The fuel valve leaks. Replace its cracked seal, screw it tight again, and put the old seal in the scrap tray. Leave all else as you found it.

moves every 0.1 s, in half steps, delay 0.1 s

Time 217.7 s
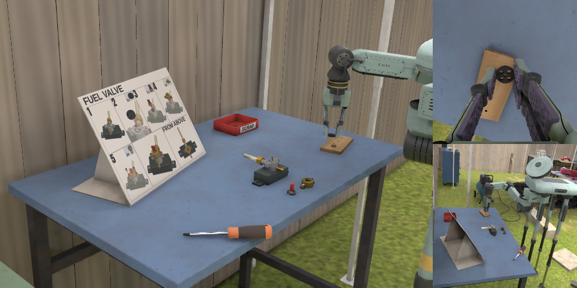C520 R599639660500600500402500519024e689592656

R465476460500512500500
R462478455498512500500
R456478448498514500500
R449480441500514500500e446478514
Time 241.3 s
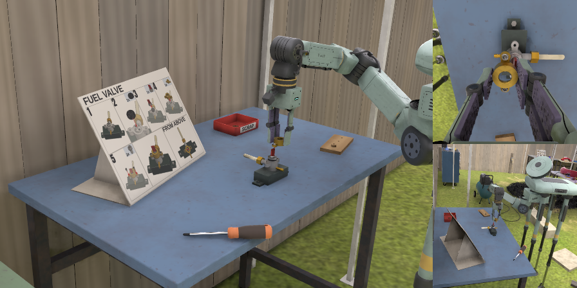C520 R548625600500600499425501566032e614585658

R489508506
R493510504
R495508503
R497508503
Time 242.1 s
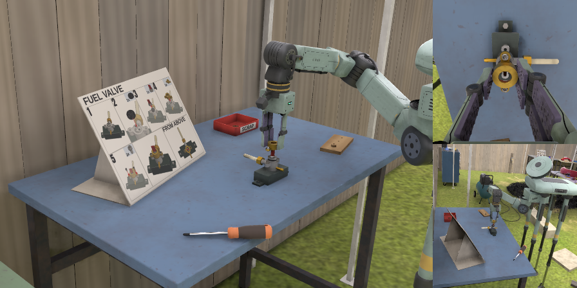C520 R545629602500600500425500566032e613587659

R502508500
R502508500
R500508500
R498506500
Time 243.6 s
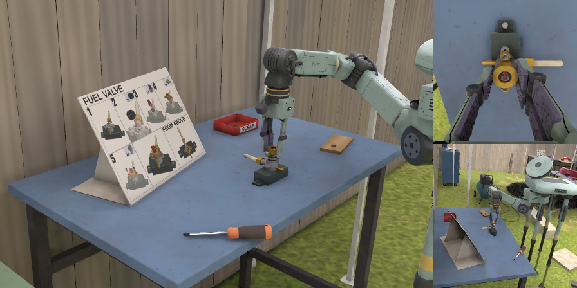C520 R545632602500600499425500566032e613589659

hold
R500504500
R500504500
R500506500
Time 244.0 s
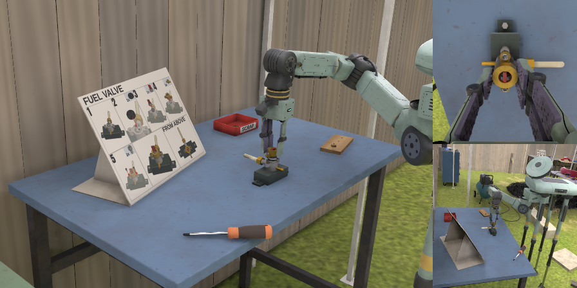C520 R545633602500600500425500566032e613589659

R500506500
R500504500
hold
hold
R500502500
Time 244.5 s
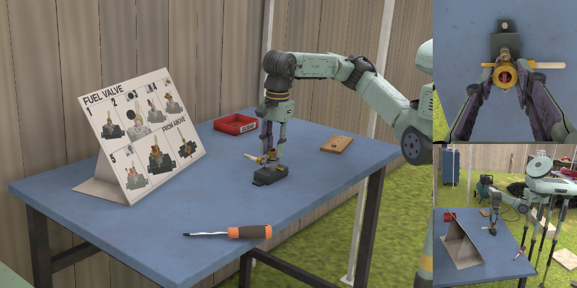C520 R545634602500600500425500566032e613590660

R500504498
R500504498
R500504500
R500504500
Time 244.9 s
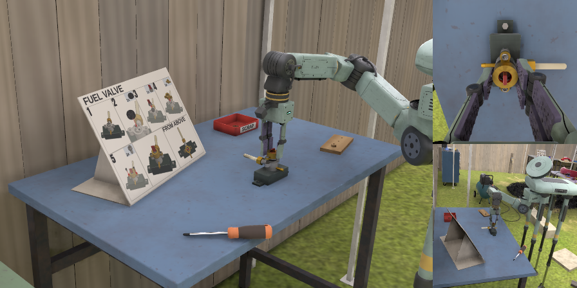C520 R545635602500600500425500566032e613590660

R500504500
R500504500
R500504500
hold
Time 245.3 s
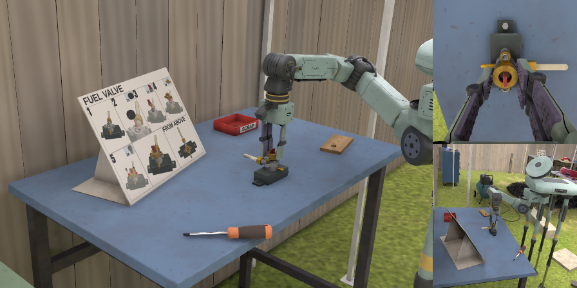C520 R545636602500600500425500566032e613590660

R500502500
R500504500
hold
R500502500
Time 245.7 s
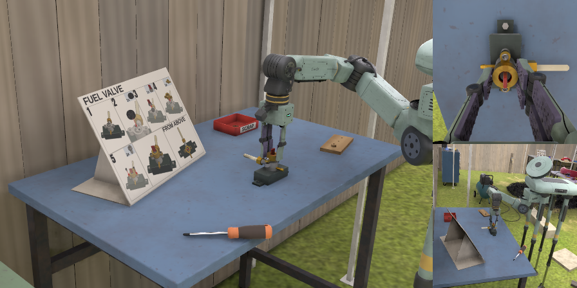C520 R545637602500600500425500566032e613591660

hold
hold
hold
hold
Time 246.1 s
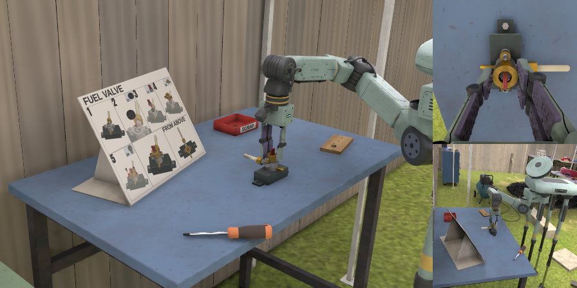C520 R545637602500600499425500566032e613591660

R500500502
hold
R500502500
hold
R500504500
hold
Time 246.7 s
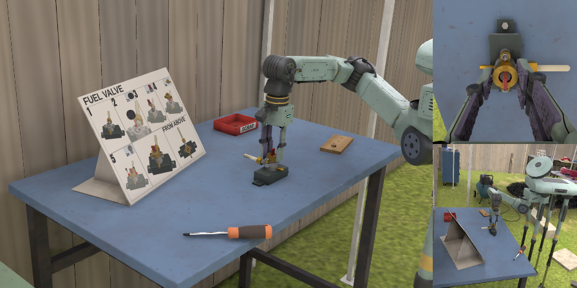C520 R545638602500600500425500566032e613591660

R500502500
R500502498
R500504498
hold
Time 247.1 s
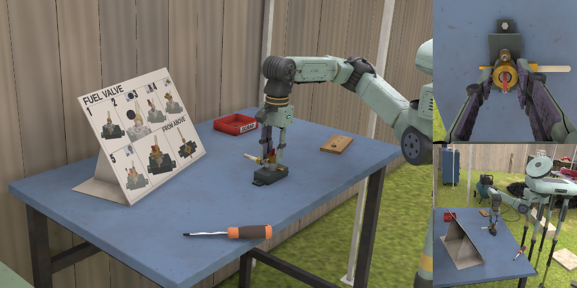C520 R545638602500600500425500566032e613591660

R500504502
hold
hold
R500502502
R500500502
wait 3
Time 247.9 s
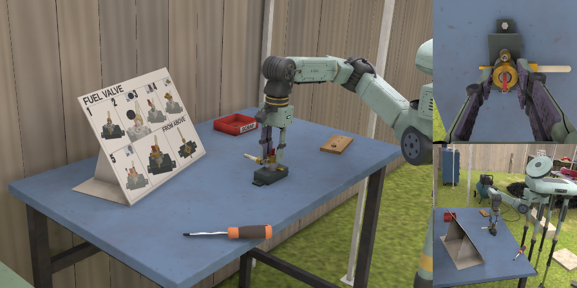C520 R545638602500600500425500566032e613591660

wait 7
R502500498
hold
hold
hold
hold
R498502500
hold
hold
hold
R500500502
hold
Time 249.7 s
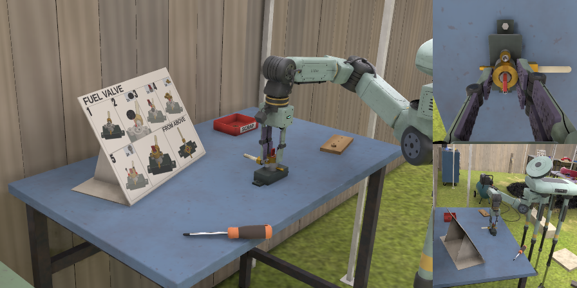C520 R545638602500600500425500566032e613591660

hold
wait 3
R500500498
hold
hold
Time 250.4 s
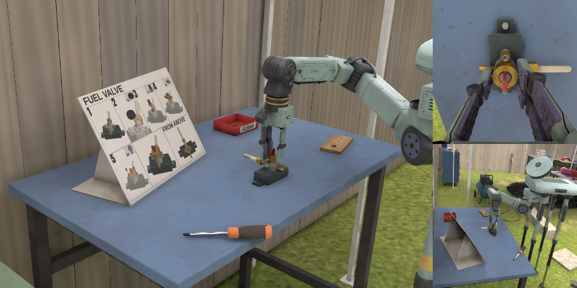C520 R545638602500600500425500566032e613591660

hold
R500500500500500500516
hold
hold
hold
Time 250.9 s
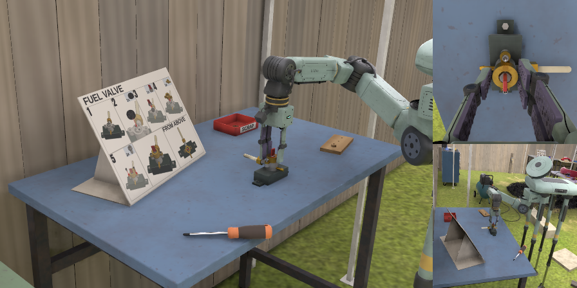C520 R545638602500600500425500566041e613591660

hold
hold
R500498500
R500494500
R500488500
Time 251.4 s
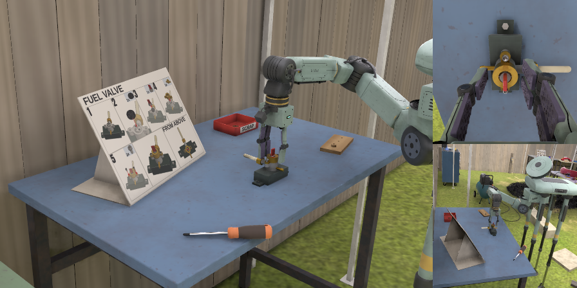C520 R545638602500600500425500566048e613591660

R500482500500500500503
R500476500500500500503e497494497
R500472500e497494497
R500480500
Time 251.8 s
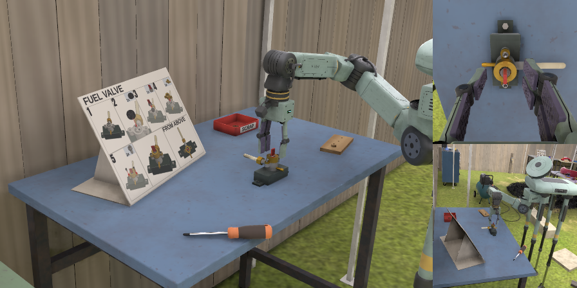C520 R545633602500600499425500566051e613590660

R500490500
hold
hold
hold
R500496500
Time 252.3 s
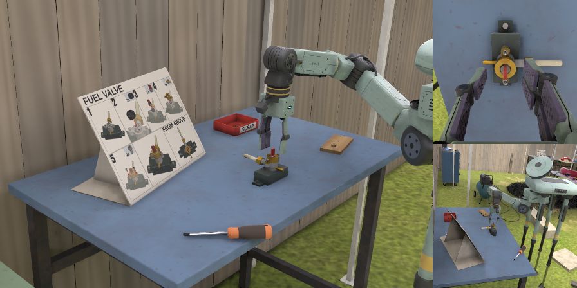C520 R545631602500600500425500566051e613589659

R500492500
R500490498
R500488498
R500488498
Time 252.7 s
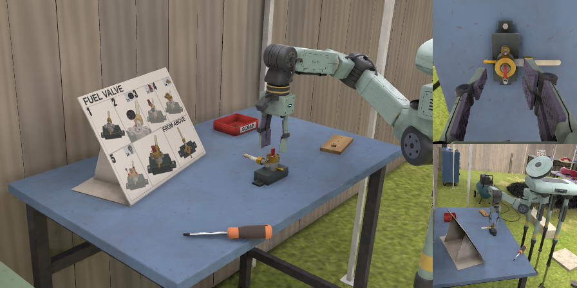C520 R545630602500600499425500566051e613588659

R499488496
R499486494
R499486494502498502500
R496486493505496503500
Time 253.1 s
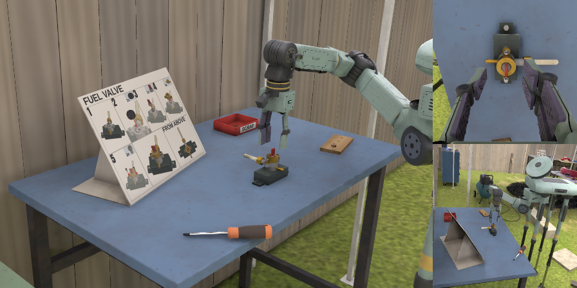C520 R545627601500600500425500566051e612587658

R496486491507492503500
R496486489511486506500
R495488487516482509500
R494488483518480508500
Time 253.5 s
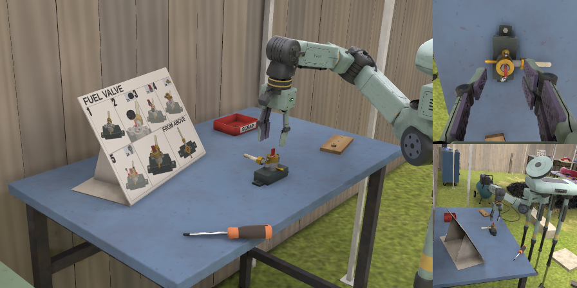C520 R544624599496600507420493560051e610584656

R493488479520480508500
R491488477521480510500
R493490477521478510500
R493492475521478510500
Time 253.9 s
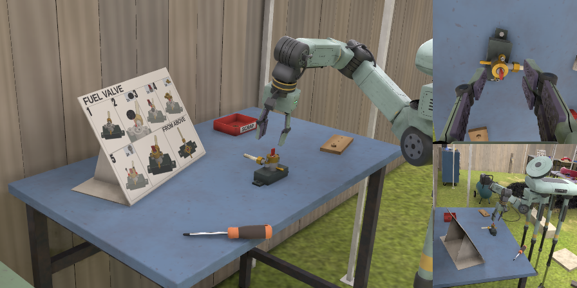C520 R542621594487597521413479544051e607578651

R492492471521478510500
R491492465521476510500
R490494463521476512500e466494473
R490496461523474511500e456508475
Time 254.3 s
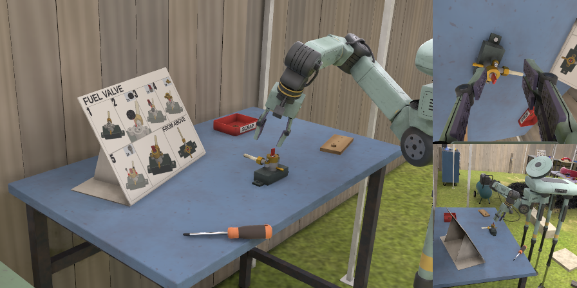C520 R540619587475591533409467524051e603573645

R489498457523474511500e460500468
R489498457523476511500
R490498455523474511500
R490500453523474511500e459502462
